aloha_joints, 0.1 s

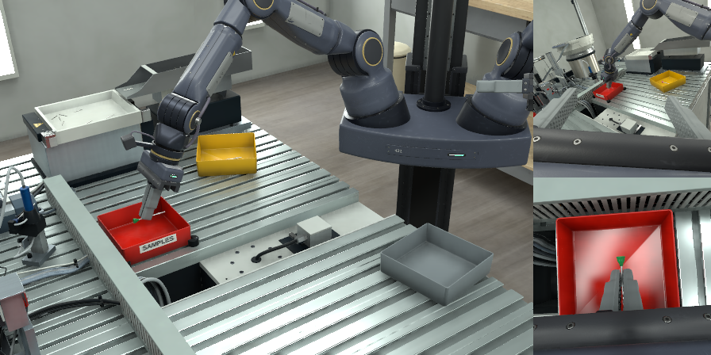R joints 36 45 4 69 139 -33 35, 571 -579 57, 32 -31 -90, -69 -72 0, 3. L joints 9 26 1 100 64 84 33, 449 75 327, -4 -100 -7, -94 6 -34, 110. Torso joints 505. Camera 1655 -39 775, -85 -22 -48, -23 97 -4
[0.163, 0.462, 0.015, 1.750, 1.115, 1.466, 0.578, 1.00, 0.622, 0.789, 0.065, 1.212, 2.423, -0.569, 0.615, 0.03, 0.505]

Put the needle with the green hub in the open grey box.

[0.163, 0.462, 0.015, 1.750, 1.115, 1.466, 0.579, 1.00, 0.620, 0.759, 0.089, 1.197, 2.437, -0.621, 0.593, 0.00, 0.505]
